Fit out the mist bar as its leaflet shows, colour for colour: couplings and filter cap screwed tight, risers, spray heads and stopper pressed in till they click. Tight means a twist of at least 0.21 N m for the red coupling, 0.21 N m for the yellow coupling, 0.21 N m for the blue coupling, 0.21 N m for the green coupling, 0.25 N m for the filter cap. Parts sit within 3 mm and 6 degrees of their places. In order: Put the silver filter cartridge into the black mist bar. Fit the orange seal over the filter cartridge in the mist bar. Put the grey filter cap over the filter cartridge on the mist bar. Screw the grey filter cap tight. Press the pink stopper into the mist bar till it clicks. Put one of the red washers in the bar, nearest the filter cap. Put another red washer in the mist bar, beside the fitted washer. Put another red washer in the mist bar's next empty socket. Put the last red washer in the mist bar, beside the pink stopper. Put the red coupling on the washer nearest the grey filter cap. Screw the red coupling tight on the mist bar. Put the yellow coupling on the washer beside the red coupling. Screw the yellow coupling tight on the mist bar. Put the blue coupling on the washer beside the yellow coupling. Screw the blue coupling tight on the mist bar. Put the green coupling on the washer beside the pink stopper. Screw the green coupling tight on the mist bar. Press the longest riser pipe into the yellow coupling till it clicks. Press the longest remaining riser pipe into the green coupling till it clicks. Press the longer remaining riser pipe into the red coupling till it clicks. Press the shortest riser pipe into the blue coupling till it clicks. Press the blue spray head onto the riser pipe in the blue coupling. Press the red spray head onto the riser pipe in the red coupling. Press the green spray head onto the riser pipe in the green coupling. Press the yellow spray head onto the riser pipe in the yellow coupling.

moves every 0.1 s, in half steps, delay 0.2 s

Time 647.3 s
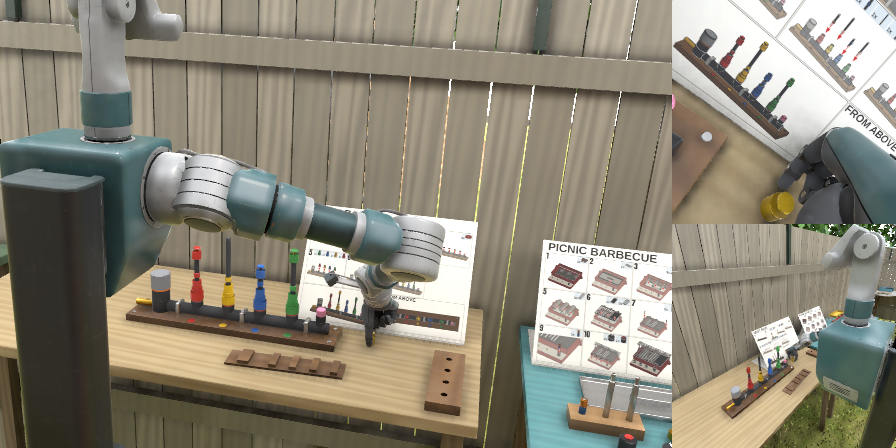C518 R529683610500600501522499597020t515523624i515571625m506544574r490540566l479539559e534593514

Rt500503500i500495500
Ri500495500
Rt500503500i500495500
Rt500503500i500495500
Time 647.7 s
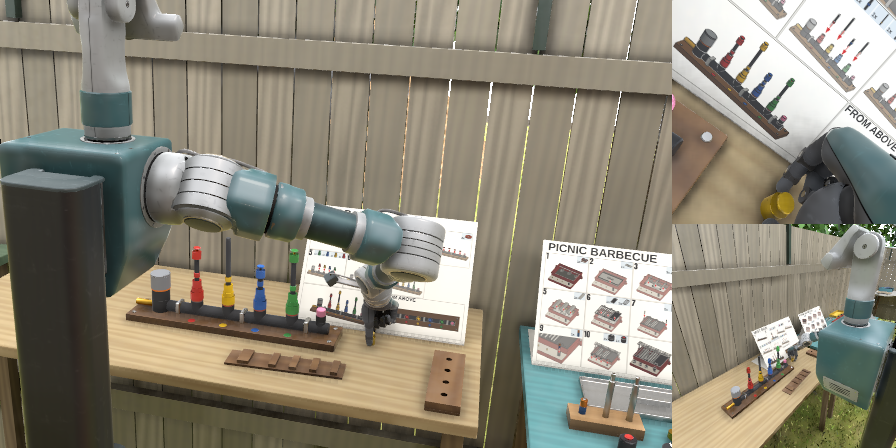C518 R529683610500600501522499597012t515527624i516565626m506544574r490540566l479539559e534593514

Rt500503500i500495500
Rt500508498i501490497m500500499r500500499l500500499
Rt501519494i503481492m500500497r500500497l500500498
Rt503528489i505474487l501500497
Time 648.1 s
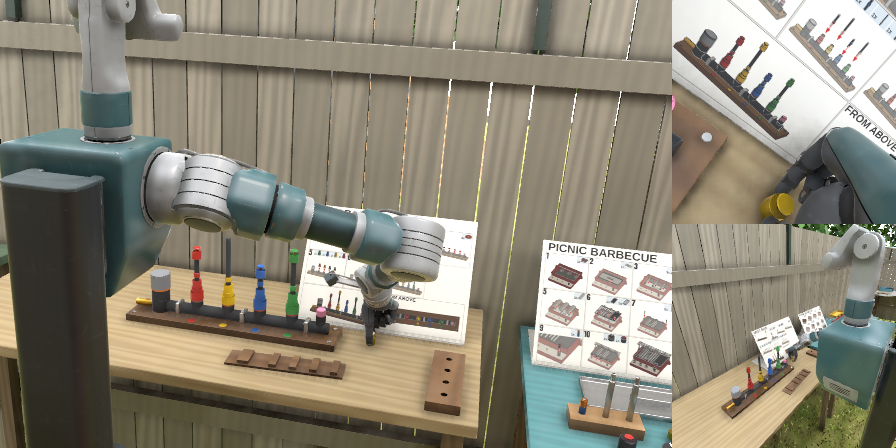C518 R529683610500600501522499597009t515528624i515562626m506544574r490540566l479539559e534593514

Ri505475489m500500497r500500497
Rt504528489i505475489m500500497r500500497l501501497
R496496498m500500497r500500497
R496490498i505474488m500500497r500500497l500500498
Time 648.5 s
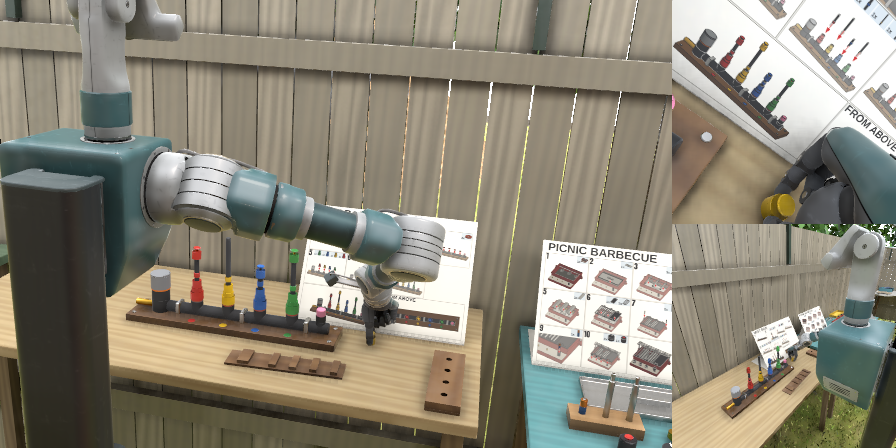C518 R529683610500600501522499597007t515530624i516560625m506544571r490540563l479539556e534593514

R497480496m500500497r500500497l500500498
R497472496
R497462496m500500497r500501498l500501498
R497452496
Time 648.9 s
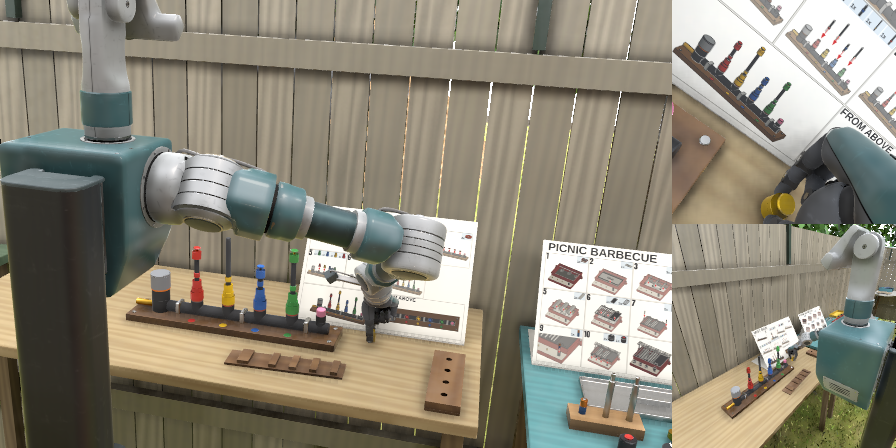C518 R529680609500600501522499597007t515530624i516560625m506544567r490540559l479540554e535592513

R495440497m500500497r500501498
R495432497
R488424496t504526490m500501498r499501499l500501499
R482418495
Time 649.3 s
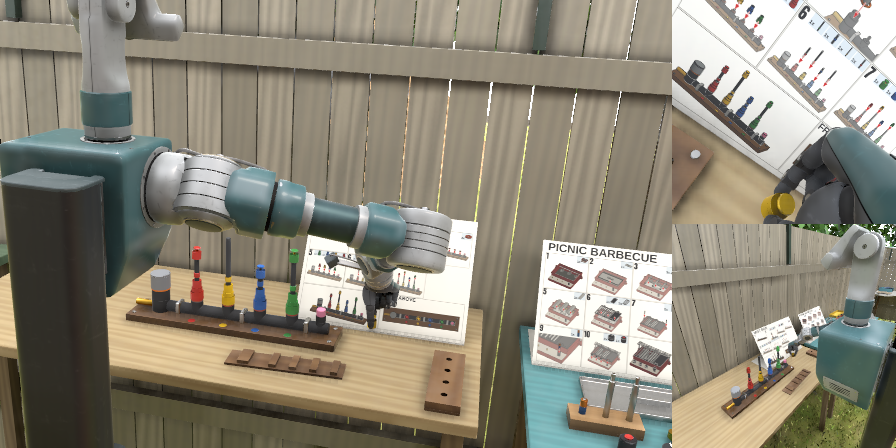C518 R529670609500600501522499597007t515530624i516560625m506544564r490541557l479540552e536588510

R474414494e505468485
R465414494r500502499
R461416494
R455418495
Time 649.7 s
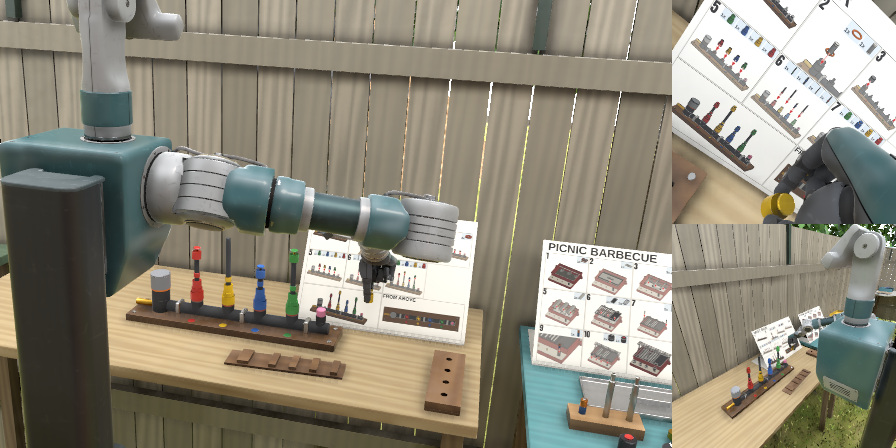C518 R525653608500600501522499597007t515530624i516560625m506545563r490542556l478541551e537582506

R457416496
R456418494
R454422495
R447428498
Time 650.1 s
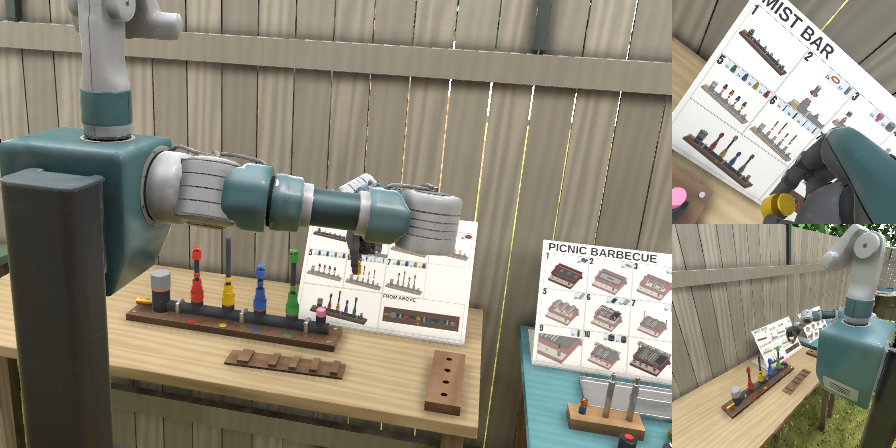C518 R517636607500600501522499597007t515530624i516560625m506545563r490543556l478541551e538578505

R440440503
R433454509
R424466513e494498551
R418480517
